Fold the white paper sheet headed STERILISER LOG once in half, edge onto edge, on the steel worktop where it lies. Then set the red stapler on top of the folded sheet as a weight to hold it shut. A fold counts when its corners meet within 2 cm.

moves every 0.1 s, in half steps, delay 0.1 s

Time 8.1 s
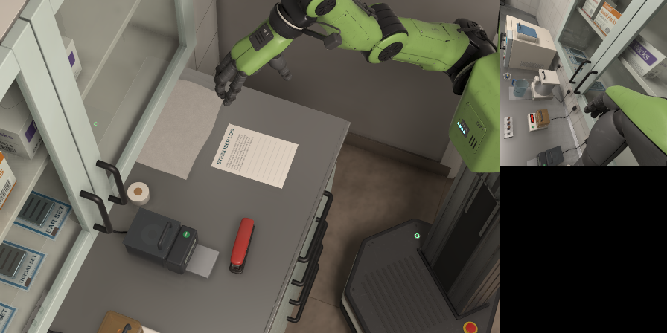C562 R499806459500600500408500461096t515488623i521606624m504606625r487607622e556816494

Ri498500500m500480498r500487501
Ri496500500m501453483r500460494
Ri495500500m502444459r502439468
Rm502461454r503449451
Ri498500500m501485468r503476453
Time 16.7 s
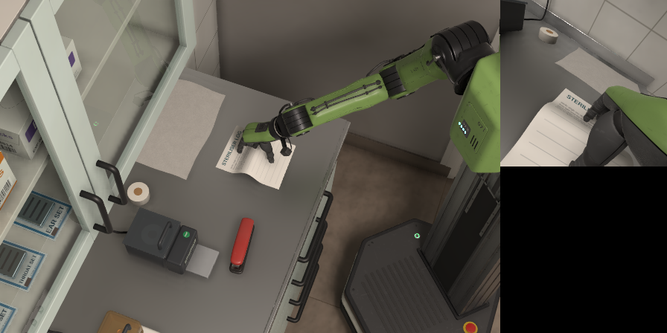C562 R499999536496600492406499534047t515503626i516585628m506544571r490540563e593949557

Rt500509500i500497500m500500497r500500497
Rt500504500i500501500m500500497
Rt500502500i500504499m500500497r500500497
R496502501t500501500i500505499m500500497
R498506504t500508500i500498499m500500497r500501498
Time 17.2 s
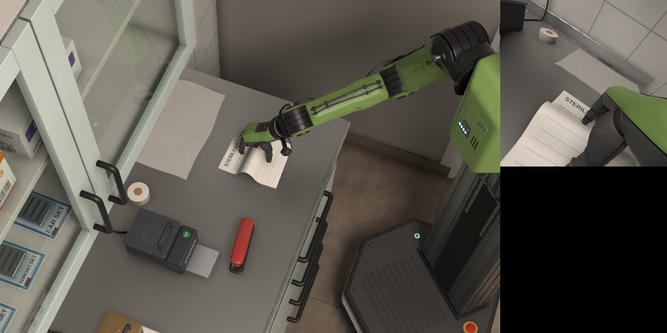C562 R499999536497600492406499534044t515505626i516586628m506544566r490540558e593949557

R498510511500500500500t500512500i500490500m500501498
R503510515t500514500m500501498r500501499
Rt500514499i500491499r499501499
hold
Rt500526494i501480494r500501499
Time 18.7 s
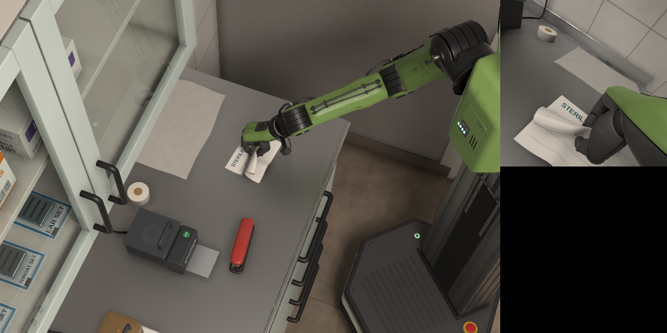C562 R499999538496600493406499534000t517540621i517555623m506545563r490543556e593949558

Rt500511497i502488496
Rt500511496
Rt500512496i502487495
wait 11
R500488500502492506500
R501470497503484512500
R497454495504482517500t501513495i503486495
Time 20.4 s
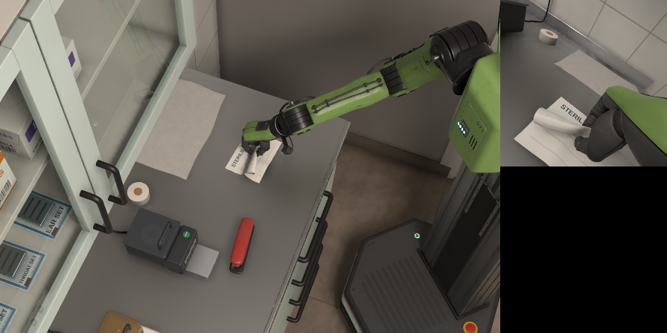C562 R499999537494600493405496530000t517540622i516555623m506545563r490543556e594949559

R495450493502480518500
R494448492502480521500i502486494
R492448491500482522500t500514495i501486494
R489454491499482520500
R489462491499482520500
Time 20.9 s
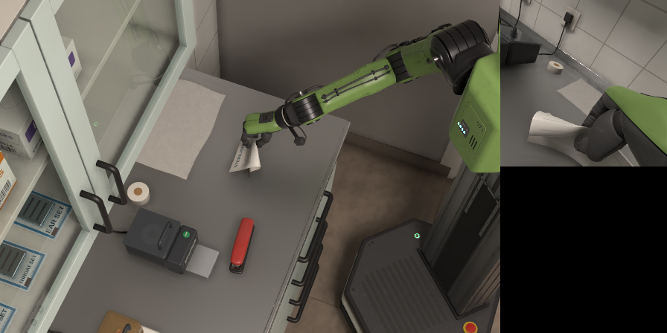C562 R497995536477597493403479513000t517540623i517554624m506545563r490543556e598945567

R489472491497480521500t500515495i502485494
R489480491495480521500t500515494
R490486492495482521500
R490486492495482521500t501516494i503484493
R490492492494482519500
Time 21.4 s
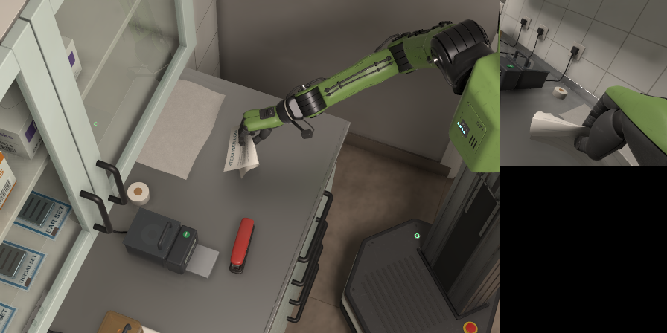C562 R493989533462591485408461498000t516540623i516555624m506545563r490543556e599942573

R488496493494482519500
R489498495492482520500
R489500495490484521500i503483493
R489504495490486521500
R488506493490486521500
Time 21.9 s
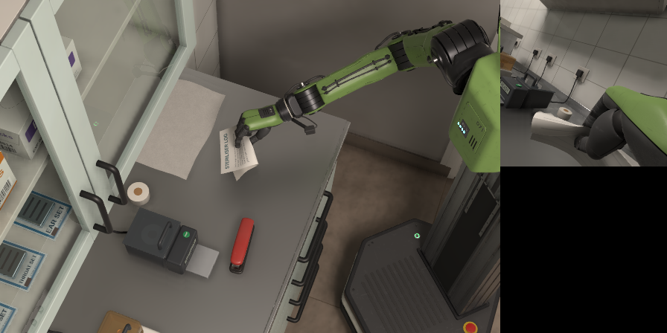C562 R490988531449581472418444487000t516541623i516555625m506545563r490543556e599941574

R490508492492490520500
R493508493494492516500
R498506497497496509500
R500502500
hold
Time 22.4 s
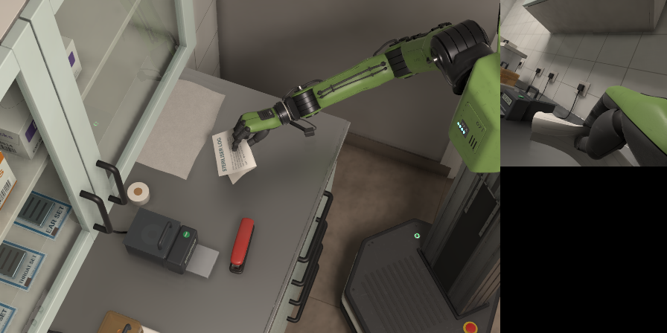C562 R488989530441572463427433485000t517540623i516555625m506545563r490543556e598944570

hold
R507516500
R513532501
R517538503
R517534503
R518532502
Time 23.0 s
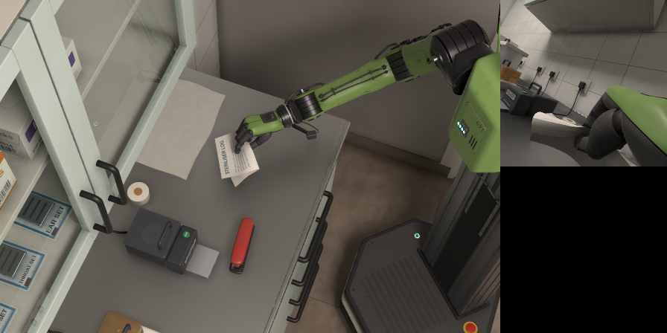C562 R490995530441572463427433485000t517540623i516555625m506545563r490543556e599946567

R518532502
R517528503501500497500
R517526503
R517524503501502497500
R517524503501502497500
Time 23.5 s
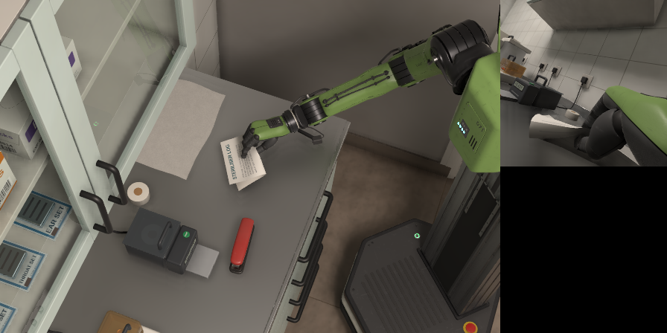C562 R495999531442573464426434485000t517540623i516555625m506545563r490543556e601947565

R514522503501502497500
R514520503501502497500
R510514500
hold
R500500500500500500500
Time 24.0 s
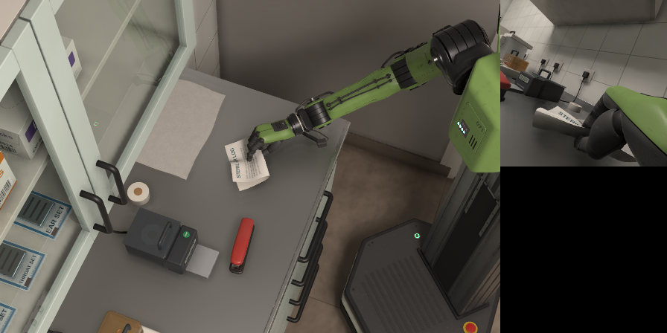C562 R498999532443574464425436486000t517540623i516555625m506545563r490543556e602948564

R500498500
hold
R502502499502500499500t499502500i500497500m500500502r500499502
R503502498503500498500t498473504i498525504m500499505r500499505
R502502496503500498500t498456501i497543501m500497508r500498509
R503500498503500498500t500458500i498543499m500499508r500498508
R507506500504502495500t501458496i501525496m500500506
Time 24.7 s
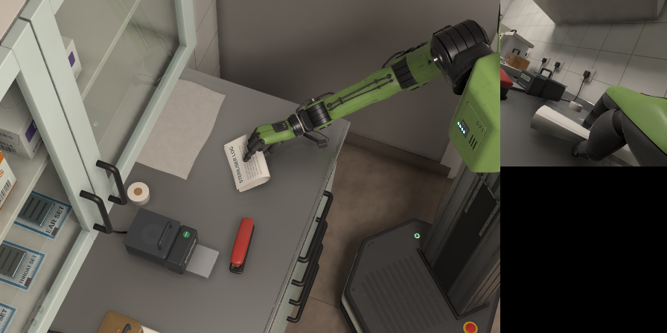C562 R498999531443575465425436485017t515528626i514577629m506544568r490541561e602948564

R511510502504502492500t501458494m500501504
R513512505t501455490i501503499
R514512507504500495500t501453488
R514512507504500495500t501453486
R514514507505500494500t501456485
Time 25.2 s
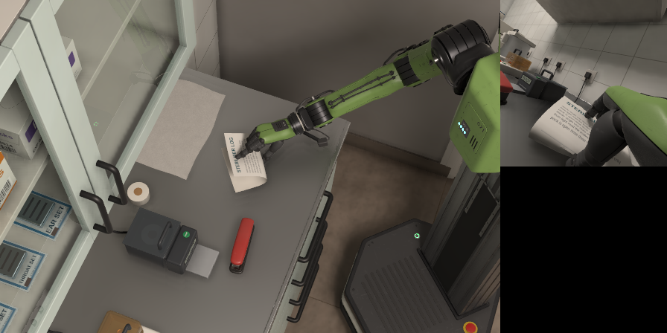C562 R499999530445577467424438482049t516506627i515598626m506544574r490540566e604946567

R514516507t501460484
R513516508504500495500
R514516510504500495500t500469485
R513516508505500497500t499476487
R510512508503500498500t498482490
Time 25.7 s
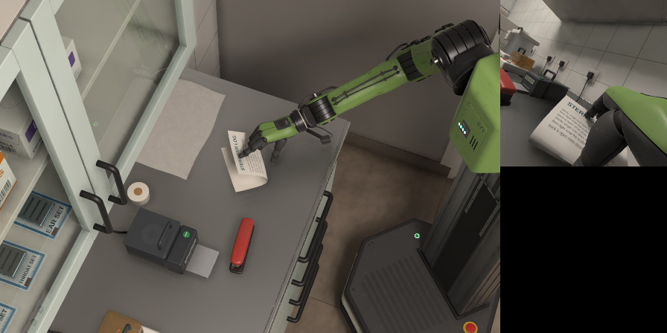C562 R501999530448580469422441480075t518480620i515598626m506544574r490540566e606945570

R506508505503500498500t497490494
Rt497497499
Rt497504502
Rt497509505
R496508501t497511505
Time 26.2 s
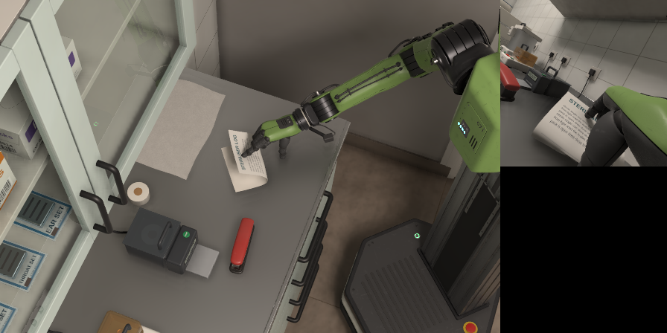C562 R503999531450582471420443478084t516471616i515598626m506544574r490540566e608944571

Rt498516507i500500499
R496508501t500524507i500493499
R496506498500500500500t500520505
R496506498t501515502i500495498
R499504498t501510501i500494499
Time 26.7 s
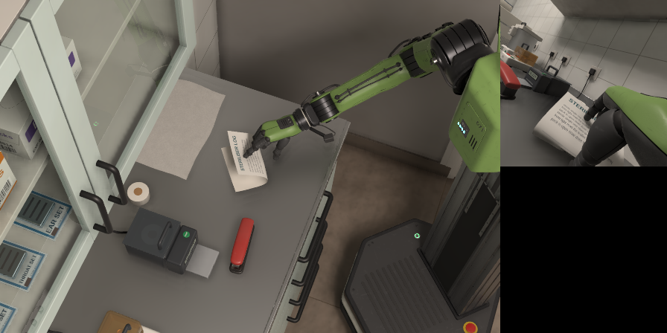C562 R503999531450582471420444479056t515496624i515590626m506544574r490540566e607945571

R500504500500500500500t500505499
Rt500505498
R498504501t500499500i500496500
Rt500507501i500489500m500500498r500500499
R499504498499502498500t500502500i500498500m499500500r500500501
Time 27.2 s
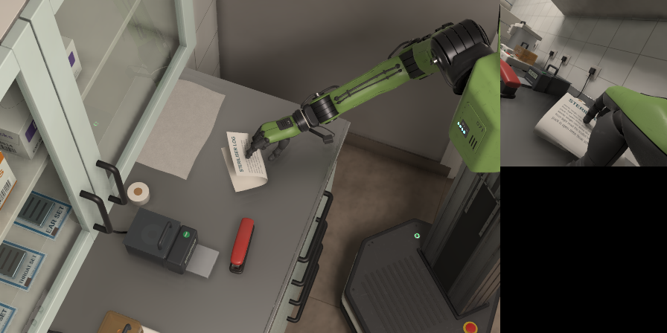C562 R503999531450582472420444479044t515505624i515584625m506544574r490540566e607945570

R499504498t500510500i500494500m500500499r500500499
R500504500t500501499i500506500m500500501r500500501
R500504500
R500504500i500506500
hold
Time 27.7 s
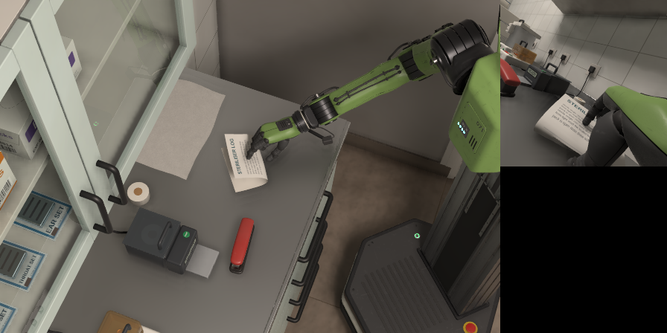C562 R503999531450582472420444480037t515510624i515582625m506544574r490540566e607945569

R500502500
hold
hold
R498500497505504494500t500501500i500499500
R499498496509506489500
R500496493513508487500
